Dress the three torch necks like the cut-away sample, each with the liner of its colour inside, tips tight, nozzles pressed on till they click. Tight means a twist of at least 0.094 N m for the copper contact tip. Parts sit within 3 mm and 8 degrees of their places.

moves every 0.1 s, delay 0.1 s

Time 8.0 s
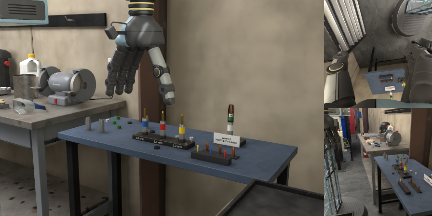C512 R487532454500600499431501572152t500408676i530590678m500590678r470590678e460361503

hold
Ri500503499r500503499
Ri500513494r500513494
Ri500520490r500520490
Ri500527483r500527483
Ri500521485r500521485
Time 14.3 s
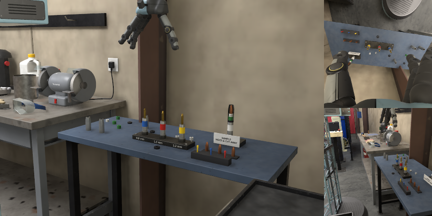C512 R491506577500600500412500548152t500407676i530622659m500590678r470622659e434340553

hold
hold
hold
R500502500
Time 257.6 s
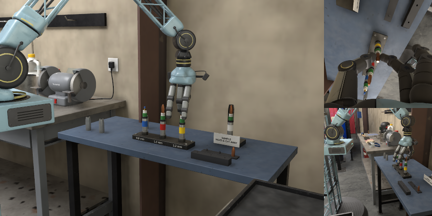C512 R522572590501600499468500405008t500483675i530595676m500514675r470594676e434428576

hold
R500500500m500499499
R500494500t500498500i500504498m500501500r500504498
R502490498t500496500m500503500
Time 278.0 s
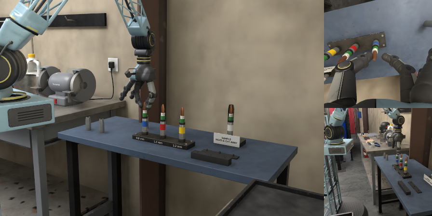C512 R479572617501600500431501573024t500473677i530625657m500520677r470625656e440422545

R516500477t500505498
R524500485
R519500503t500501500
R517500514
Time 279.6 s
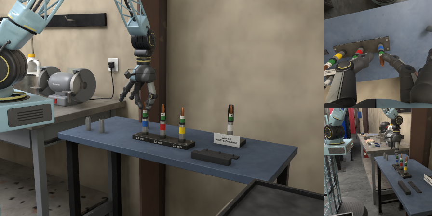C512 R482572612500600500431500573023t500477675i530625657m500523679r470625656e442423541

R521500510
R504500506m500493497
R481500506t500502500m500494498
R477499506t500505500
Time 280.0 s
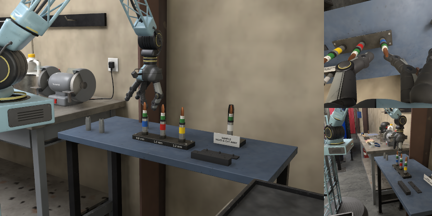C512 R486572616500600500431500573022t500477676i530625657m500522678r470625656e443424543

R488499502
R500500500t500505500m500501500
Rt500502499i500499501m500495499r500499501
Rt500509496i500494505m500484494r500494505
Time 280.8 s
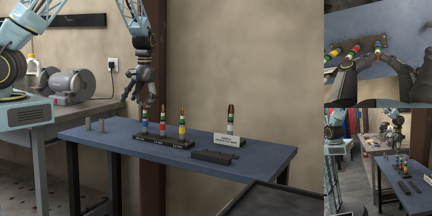C512 R482572617500600500431501573006t500483675i530617663m500513675r470617663e442423544

R499499500500503500500i500492505r500492505
R499499500500508500500i500492505r500492505
R499499501500516500500i500492505r500492505
R500499501500524500500i500492505r500492505
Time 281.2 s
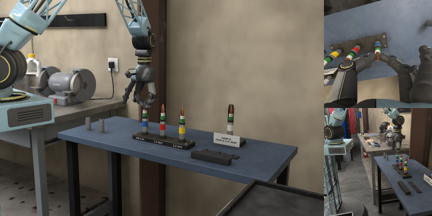C512 R482572617500600500440501580006t500483675i530606671m500513675r470606670e441423545

R500499501500529500500i500492504r500492504
R500499501500530500500i500494503r500493504
R500499501500530500500i500495502r500494503
R500499501500530500500
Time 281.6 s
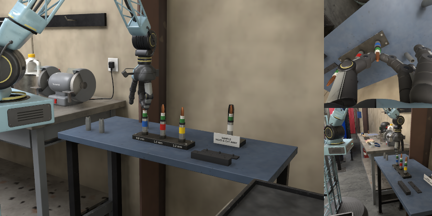C512 R482572617500600500471500596006t500483675i530598675m500513675r470598675e437421549

R500499501500529499500
R500499501500527499500
R500499501500525500500
R500499501500524500500
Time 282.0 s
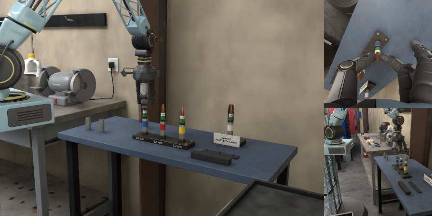C512 R482572617501600500510500600006t500483675i530596676m500513675r470595676e434420553

R500499501500523500500
R500499501500523500500e496499505
R500499501500522500500
R500499501500521500500
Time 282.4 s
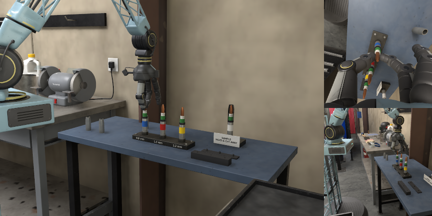C512 R482572617500600499544500590006t500483675i530596676m500513675r470595676e432419556

R500499501500521500500
R500499501500521500500
R501499501500520499500
R500499501500520499500
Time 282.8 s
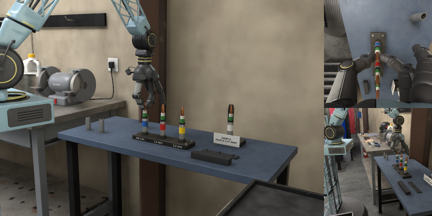C512 R482572617500600499565500576006t500483675i530596676m500513675r470595676e430419558

R501499501500521500500
R501499501500521500500
R501499501500518500500
R501499501500513500500
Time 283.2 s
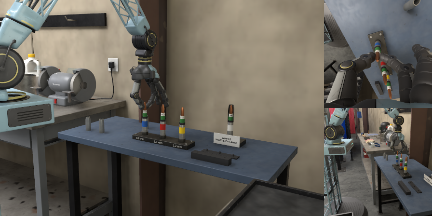C512 R482572617501600499583500556006t500483675i530596676m500513675r470595676e428418561

R500500500500498500500
hold
hold
R500500500500501500500
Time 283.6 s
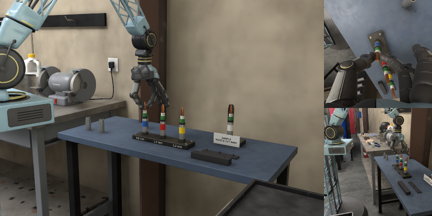C512 R482572616501600499583500556006t500483675i530596676m500513675r470595676e428418561

hold
Rt500518492i500499501m500476489
Rt500507497i500499500m500491496
R500501500t500499500i500500499m500499500
Ri500501500m500501500
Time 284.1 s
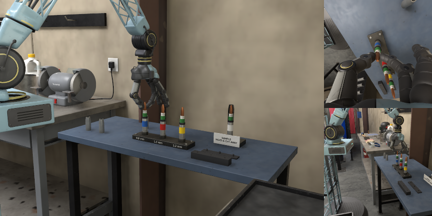C512 R482572616501600499583500555007t500483675i530595676m500513676r470595676e428418561

R500502500t500499500i500501500
hold
R500500500m500500499
R500495501t500495500i500502499m500504500r500502499
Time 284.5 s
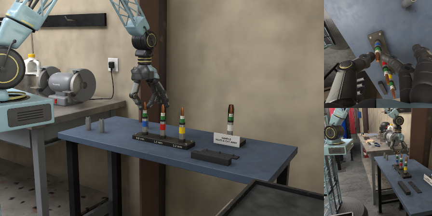C512 R482573616501600499583500555010t500481675i530596676m500515676r470595676e428419561

R500490502t500489500i500515492m500512501r500515492
R500490508t500487500i500517491m500514502r500517491
R500494516500499500500t500491501i500516490m500510502r500516490
R500501528500498500500i500514489r500513490
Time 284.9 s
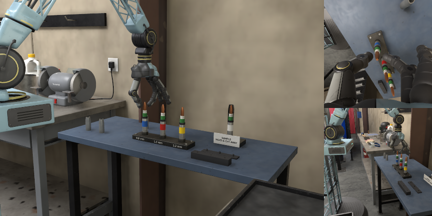C512 R482569620501600499583500555035t500470675i530612667m500528677r470611668e427418561

R500507537500496500500i500512491r500511491
R499511545501495500500r500509493
R499515550501494499500i500504497r500506495
R499517552501494499500i500501499
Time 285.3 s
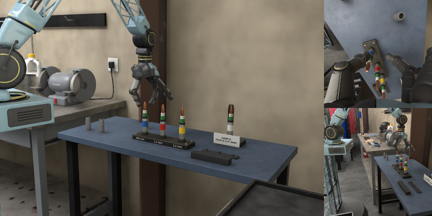C512 R482573637501600500580499561037t500468676i530624657m500529678r470625657e431424571

R498518551501494499500
R499518545501495499500r500503497
R499517538501496499500i500503497
R500516528501497499500
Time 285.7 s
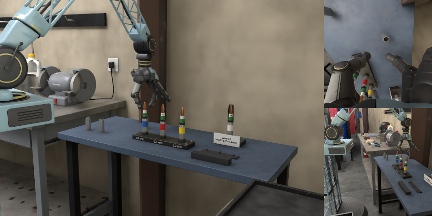C512 R481580653501600500575499566038t500468676i530621660m500529678r470622660e435433583

R500515519
R500515509
R499514503i500504496
R500509500
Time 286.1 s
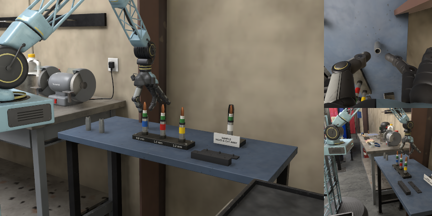C512 R481586660502600500574498567038t500468676i530622660m500529678r470622659e437438589

R500503500
Ri500503497
hold
Ri500503497
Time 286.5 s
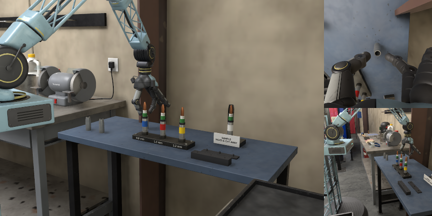C512 R481588661502600501574498567038t500468676i530621660m500529678r470622659e437439589

R500503499
R500510499501499500500
R500517499i500503497
R500521499
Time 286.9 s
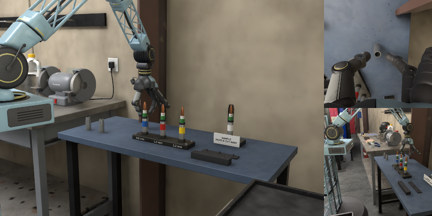C512 R481591660502600502573497568038t500468676i530621661m500529678r470622659e439440590

R500520500t500503500i500504496m500497500r500502498
R500516500t500505499i500504496m500494499
R500511500500500499500t500501500i500505496m500499500e505506503
R500507500t500503500m500498500r500503497e504504501
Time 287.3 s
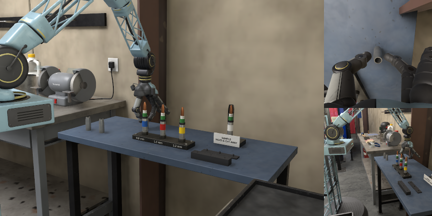C512 R481598660502600501573497568031t500471676i530620661m500525677r470621660e441444592

R500504500t500504500m500496500e502502501
Rt500505500m500496500e500501501
Rt500505500m500496500
Rt500505500m500496500
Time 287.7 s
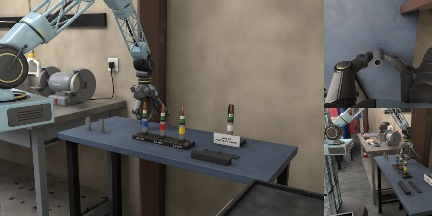C512 R481599660503600502573497568023t500476676i530623659m500522678r470621661e441444592

Rt500501500m500496500
Rt500503499m500495499
Rt500510496i500498501m500484494r500501499
Rt500518493i500494505m500475489r500497503
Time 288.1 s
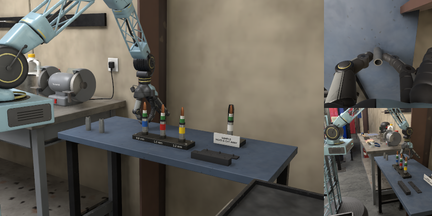C512 R481599660503600502573497568020t500477676i530622660m500520678r470620661e441444592

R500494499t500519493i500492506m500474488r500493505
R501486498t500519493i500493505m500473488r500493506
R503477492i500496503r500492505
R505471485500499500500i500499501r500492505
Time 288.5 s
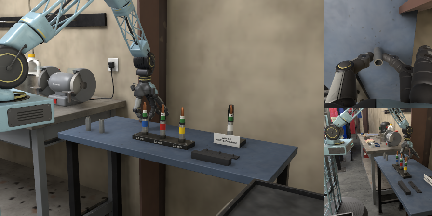C512 R482593658503600502573497568018t500478675i530608670m500520677r470610668e440441590

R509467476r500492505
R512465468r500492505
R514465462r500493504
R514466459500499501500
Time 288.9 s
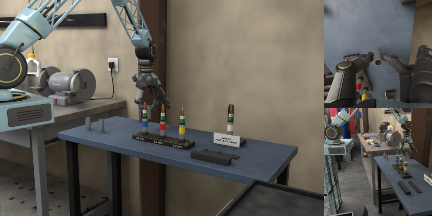C512 R487579645503600502573496569018t500478675i530609670m500520677r470601674e437432578

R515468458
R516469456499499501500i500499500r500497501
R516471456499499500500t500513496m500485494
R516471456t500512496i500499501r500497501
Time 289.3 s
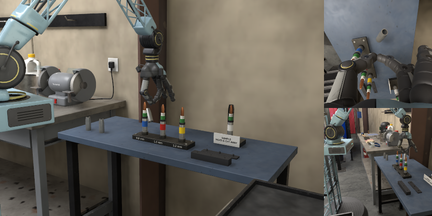C512 R492568630503600502572497570000t500487673i530607671m500505672r470598675e434423564

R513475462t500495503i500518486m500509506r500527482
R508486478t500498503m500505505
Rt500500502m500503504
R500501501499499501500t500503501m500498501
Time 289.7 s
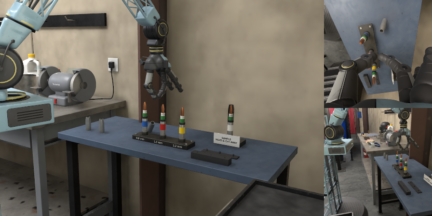C512 R495562620503600502571497570002t500485676i530623658m500510678r470623659e431419557

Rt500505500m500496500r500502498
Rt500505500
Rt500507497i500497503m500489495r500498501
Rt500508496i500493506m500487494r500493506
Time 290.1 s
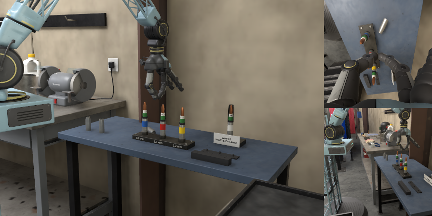C512 R495562620502600501571497571000t500489676i530624658m500508678r470623659e431419557

Rt500503499i500493506m500494498r500493506
R499503502500496500500t500500499i500496503m500498499r500496504
R498509506500489500500t500490500i500502498m500509500r500502499
R496515509499476500500t500481500i500506495m500519500r500506495
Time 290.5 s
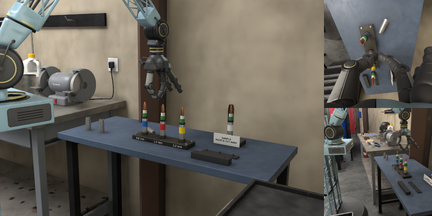C512 R495563621502600502566498575000t500487676i530619662m500510678r470619662e432420557

R495519511499462499500t500480500i500506495m500521500r500506495
R494519512499452499500t500486500m500514500
R495518511499449500500
R496517511499449500500
